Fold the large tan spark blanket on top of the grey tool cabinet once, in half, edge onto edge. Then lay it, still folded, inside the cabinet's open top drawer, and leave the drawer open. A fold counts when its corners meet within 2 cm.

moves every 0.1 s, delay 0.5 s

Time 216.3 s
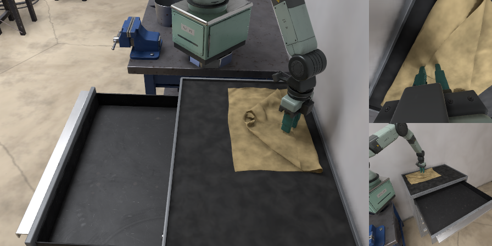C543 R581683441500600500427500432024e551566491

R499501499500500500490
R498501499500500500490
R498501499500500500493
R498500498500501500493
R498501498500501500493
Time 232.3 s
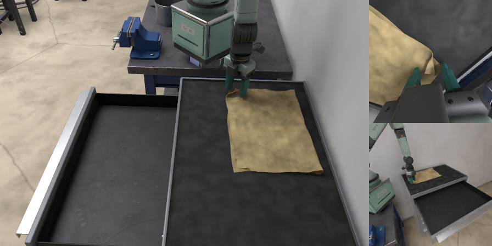C543 R544682487501600500428501570050e541544504

R489500511
R489502511501500501500
R490503509502500502500
R493505507502500502500
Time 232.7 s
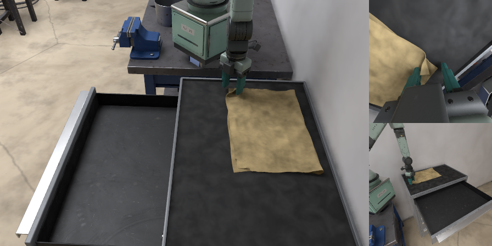C543 R541682491501600500428501570050e539543504

R496508505
R499508502501500501500
R500505501
R500500500
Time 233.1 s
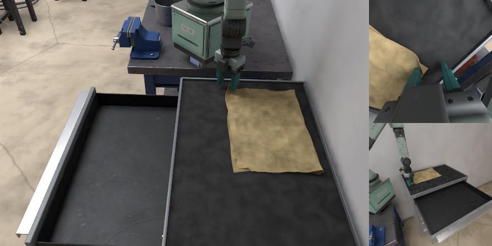C543 R536682495500600500428500570050e535542504

R500495500
R502486497
R506477494
R509471485500498500500
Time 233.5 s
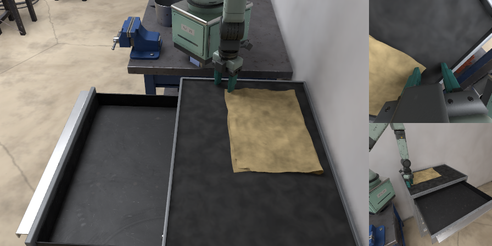C543 R535685497498600502428497570050e536544502

R510472477500494500500
R508482468500489499500
R507492462500484499500e494503495
R505499458500481499500
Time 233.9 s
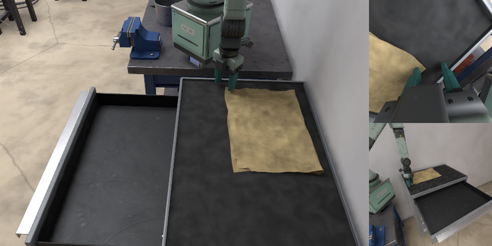C543 R535681496498600502428497570050e537542504

R505501457499481499500
R504501457499481499500
R504501457499481499500
R505501457499480499500
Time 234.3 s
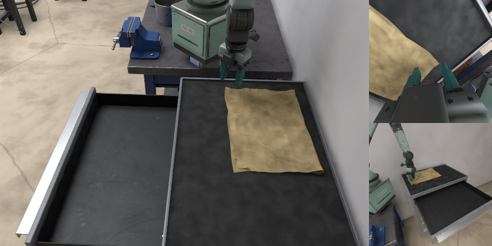C543 R539672486499600502421498562050e539535512

R504501456499481500500
R504501457499481500500
R503502461500483499500
R502501476500489499500
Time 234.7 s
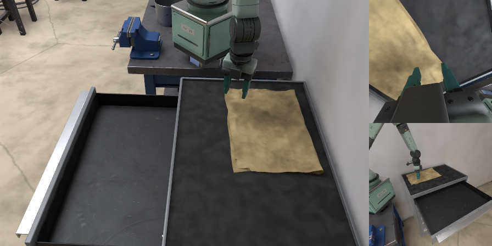C543 R541672468499600501408499538050e535540506

R501500491
R501500499499499500500
hold
R500500498500499500468
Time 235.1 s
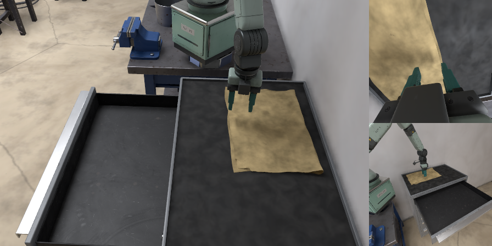C543 R543672450500600500401499511050e533547499

R499500488500493500500
R499501477500486500500
R498502472500482500500
R499502470500481500500
